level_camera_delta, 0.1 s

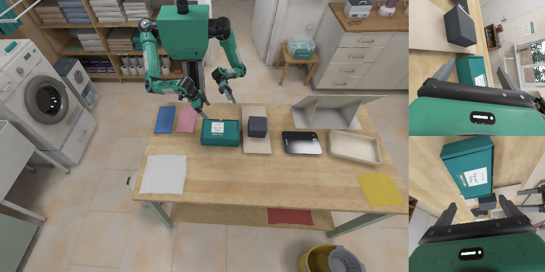R -26 873 805, 50 87 -5, 10 0 100, 100. L 133 946 958, 39 34 -85, -37 -79 -49, 100. Base. Camera 1988, -4 81 58, 100 5 0

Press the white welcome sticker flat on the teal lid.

done
